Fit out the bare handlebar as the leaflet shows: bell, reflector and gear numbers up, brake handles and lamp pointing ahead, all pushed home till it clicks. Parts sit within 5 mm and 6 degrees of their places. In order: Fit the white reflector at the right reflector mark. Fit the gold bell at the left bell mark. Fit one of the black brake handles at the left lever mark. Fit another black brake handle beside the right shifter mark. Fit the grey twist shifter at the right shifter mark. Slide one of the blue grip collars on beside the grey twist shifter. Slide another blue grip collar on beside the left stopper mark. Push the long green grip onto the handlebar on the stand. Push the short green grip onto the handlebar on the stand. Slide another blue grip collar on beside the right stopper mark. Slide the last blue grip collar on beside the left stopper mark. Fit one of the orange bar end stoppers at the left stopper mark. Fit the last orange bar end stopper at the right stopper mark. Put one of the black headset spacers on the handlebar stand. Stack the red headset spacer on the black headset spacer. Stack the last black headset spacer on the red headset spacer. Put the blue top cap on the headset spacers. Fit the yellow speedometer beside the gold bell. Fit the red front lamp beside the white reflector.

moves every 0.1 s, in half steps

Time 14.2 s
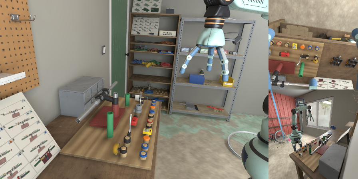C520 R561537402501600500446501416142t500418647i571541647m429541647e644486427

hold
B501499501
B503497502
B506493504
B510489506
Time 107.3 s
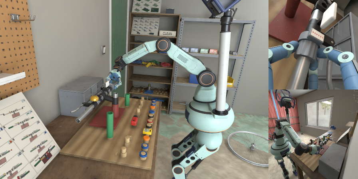C520 R458599527477552418403494523024t500463645i509508644m490506644e548527560

R498500499
R500500497
R500500494500500503500
R498500490
R497500485500502503500
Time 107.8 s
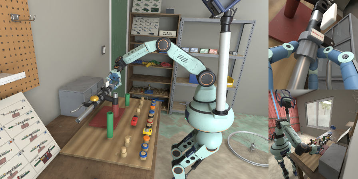C520 R458599526476552418403493523024t500463645i509508644m490506644e548526560

R497500482
R495500478i494487494m513488490
R494500476
R495500475t500521494i484488488m518490487
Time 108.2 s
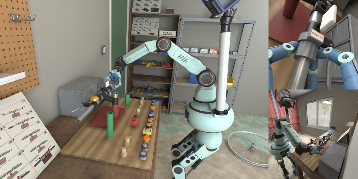C520 R458599525475552418403491524024t500463645i508508643m489506644e548526559

hold
hold
hold
hold
R496500483t500511498i494493496m508494495
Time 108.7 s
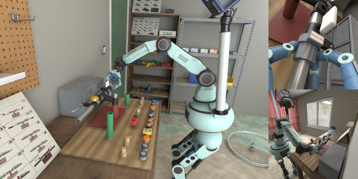C520 R458599525476552418403491523023t500463645i505509641m492507643e548526559

R496500486t500499500i500499500m500499500
R498500493t500498500i502501500m498501500
R500500497t500496500i504502501m496502500
R500500500t500490500i518509503m484508501
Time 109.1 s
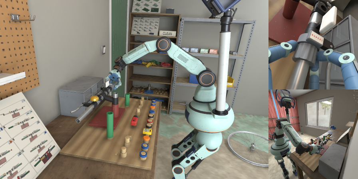C520 R457599524476552418403491523028t500459645i506510641m489509643e548526559

R500500503t500484501i533515504m471515502
R500500503500500500500t500486501i538515504m476512503
R502498504t500497501i520507502m486507502
R505490515t500506500i506501501m495502501
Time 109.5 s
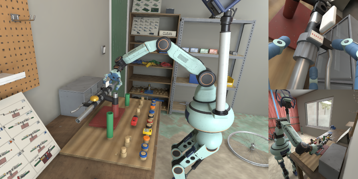C520 R458598525476552418403491523078t500447646i539524646m464521646e548526559

R509480529501500498500t500506500i495496501m505497500
R516458540505500494500t500512500i491494501m509494500
R525436545510500488500t500512500i490494500
R547428537518502482500t500512500i495497500m504497500
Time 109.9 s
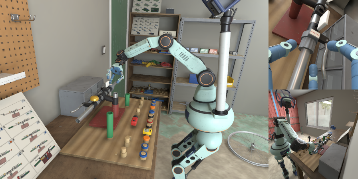C520 R462588534479558421403496523056t500460646i530518646m471516646e553520561

R573438528526502475500t500511500i496497500m503499500
R600470522533500470500t500505500i497498500
R617506521537500472500i500499500m501500500
R622530517538500474500t500505499i493496498m507495498
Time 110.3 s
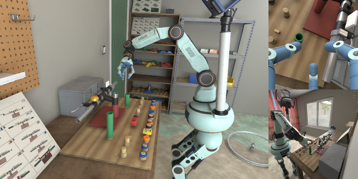C520 R485584540491578438404509526048t500467646i528516646m473516646e567505557

R623546513541498477500t500501500i499500500m500499500
R621556509542496481500t500507498i491495497m508495497
R620562505544496485500t500499501i502501501m497502501
R616568499545494491500
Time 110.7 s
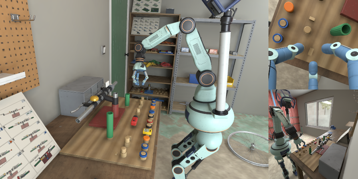C520 R509595542501592461405513528037t500472645i522513645m478513645e582494551

R615572495544492495500t500497501
R610574489543488499500
R600570485539486504500
R574554484529488506500
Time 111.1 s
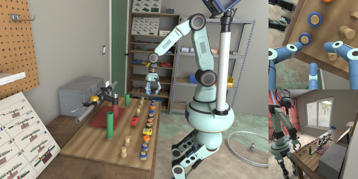C520 R532611541503600492403504523045t500469647i527515646m473515646e594488545

R544536488516492506500
R521518494
R507506498503498500500
hold
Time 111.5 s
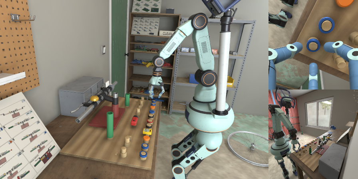C520 R539616539500600500402500519045t500469647i527515646m473515646e596488544

hold
R499514502
R499530502
R499540502
